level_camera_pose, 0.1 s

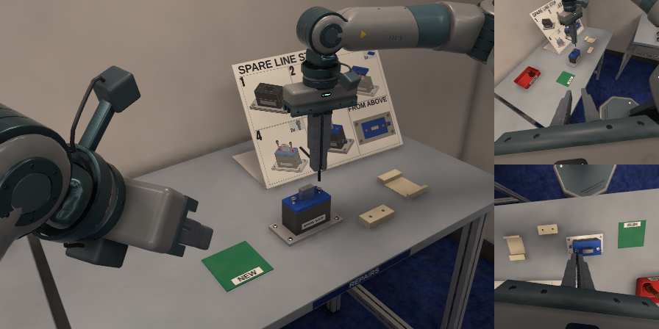R 116 450 787, 0 100 0, -95 0 -31, 4. L -81 307 396, 29 71 64, 91 0 -42, 24. Base. Camera 586, -3 49 87, 100 5 0
R529613447500600500405500469004 L480577349529571564591500458024 B500500500

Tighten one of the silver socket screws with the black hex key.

R529616447500600500405500469000
